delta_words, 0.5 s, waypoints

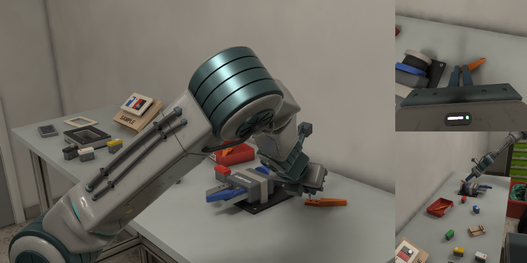R 225 503 1009, 40 69 61, 84 -1 -54, 7. Camera 550, -2 33 95, 100 7 0

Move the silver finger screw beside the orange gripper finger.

R right 4 down 16 away 12 tipright 1 close 7
